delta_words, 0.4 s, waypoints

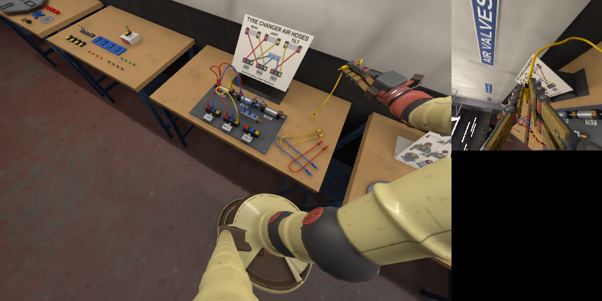R 488 395 534, -25 19 95, 40 91 -7, 12. Base. Camera 858, 0 91 42, 100 0 0

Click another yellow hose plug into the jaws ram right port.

R left 58 down 101 away 21 tipaway 1 ccw 1 tipright 4 close 12 B500500500
